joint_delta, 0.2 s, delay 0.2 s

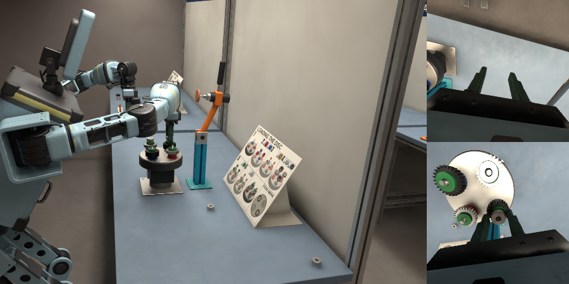R joints 127 -4 -83 57 -87 99 -113, 567 51 213, 0 1 -100, 10 100 1, 38. L joints 133 63 -81 112 -76 107 -136, 445 327 254, 0 -1 -100, 13 99 -1, 48. Torso joints 386. Base. Camera 119 -1413 719, 39 86 -32, 92 -39 6

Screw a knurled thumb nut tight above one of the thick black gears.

R497499506499496504111500
